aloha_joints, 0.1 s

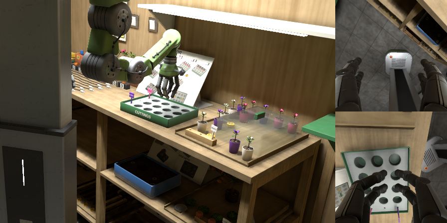R joints 23 -15 79 50 118 150 -51, 466 -360 969, 0 0 -100, -83 55 0, 16, tips 18 -16 146, 18 16 146, -18 16 146, -18 -16 146. L joints -13 -52 94 76 106 163 -151, 366 131 987, 0 0 -100, 0 -100 0, 126, tips 18 74 147, 18 -74 147, -18 -74 147, -18 74 147. Torso joints 747. Base. Camera -1182 -587 1473, 94 12 -33, 16 -98 8
[-0.227, -0.910, 1.633, 1.335, 1.855, 2.852, -2.630, 1.00, 0.018, 0.074, 0.147, 0.018, -0.074, 0.147, -0.018, -0.074, 0.147, -0.018, 0.074, 0.147, 0.402, -0.264, 1.385, 0.864, 2.064, 2.622, -0.896, 0.12, 0.018, -0.016, 0.146, 0.018, 0.016, 0.146, -0.018, 0.016, 0.146, -0.018, -0.016, 0.146, 0.747, 0.000, 0.000, 0.000]

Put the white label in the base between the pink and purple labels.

[-0.228, -0.911, 1.632, 1.336, 1.855, 2.852, -2.630, 1.00, 0.018, 0.074, 0.147, 0.018, -0.074, 0.147, -0.018, -0.074, 0.147, -0.018, 0.074, 0.147, 0.492, -0.383, 1.465, 0.899, 2.054, 2.627, -0.988, 0.12, 0.018, -0.016, 0.146, 0.018, 0.016, 0.147, -0.018, 0.016, 0.146, -0.018, -0.016, 0.146, 0.747, 0.000, 0.000, 0.000]
